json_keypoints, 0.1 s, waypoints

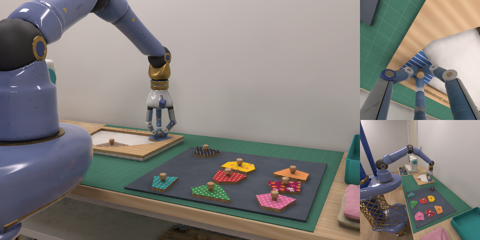R 637 22 34, 0 1 -100, -10 100 1, 11, tips 0 -13 146, 12 7 146, -11 6 146. Base. Camera -479 -627 346, 87 45 -20, 46 -89 -1
{"arm": {"points": [637.3, 20.7, 153.5, 638.4, 6.6, 33.4, 635.4, 37.1, 33.7], "thumb": [0.0, -13.2, 145.9], "index": [12.0, 6.9, 146.0], "middle": [-11.2, 6.4, 146.1]}, "base": [0.0, 0.0, 0.000]}

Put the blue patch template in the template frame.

{"arm": {"points": [636.6, 20.3, 153.6, 638.5, 3.7, 33.4, 634.8, 39.6, 33.8], "thumb": [0.0, -16.3, 145.2], "index": [14.8, 8.6, 145.5], "middle": [-14.4, 7.9, 145.6]}, "base": [0.0, 0.4, 0.000]}
